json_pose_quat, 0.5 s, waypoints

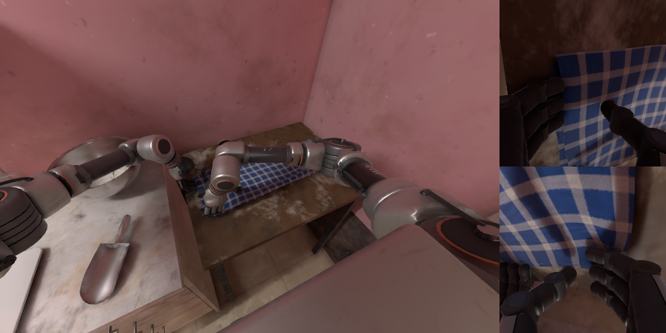R 517 -38 27, 30 30 -91, -96 8 -29, 13, tips 0 -16 145, 23 12 146, 0 15 146, -23 15 147. L 645 -34 29, 2 -40 -92, 3 -91 40, 40, tips 0 29 145, 23 -28 147, 0 -28 147, -23 -28 147. Base. Head -24 46. Camera 122 -33 602, 64 -28 -72, -41 -91 0
{"right": {"position": [0.517, -0.038, 0.027], "rotation": [0.215, -0.679, 0.702, 0.004], "gripper": 0.013, "thumb": [0.000, -0.016, 0.145], "index": [0.023, 0.012, 0.146], "middle": [0.000, 0.015, 0.146], "ring": [-0.023, 0.015, 0.147]}, "left": {"position": [0.645, -0.034, 0.029], "rotation": [0.206, 0.978, 0.018, 0.008], "gripper": 0.040, "thumb": [0.000, 0.029, 0.145], "index": [0.023, -0.028, 0.147], "middle": [0.000, -0.028, 0.147], "ring": [-0.023, -0.028, 0.147]}, "base": [0.000, 0.000, 0.000], "head": [-0.420, 0.800]}

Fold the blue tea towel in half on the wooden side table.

{"right": {"position": [0.517, -0.043, 0.056], "rotation": [0.214, -0.676, 0.705, 0.005], "gripper": 0.057, "thumb": [0.000, -0.040, 0.145], "index": [0.023, 0.051, 0.145], "middle": [0.000, 0.038, 0.146], "ring": [-0.023, 0.038, 0.147]}, "left": {"position": [0.646, -0.029, 0.053], "rotation": [0.209, 0.978, 0.021, 0.006], "gripper": 0.078, "thumb": [0.000, 0.044, 0.145], "index": [0.023, -0.047, 0.146], "middle": [0.000, -0.050, 0.146], "ring": [-0.023, -0.051, 0.146]}, "head": [-0.417, 0.799]}
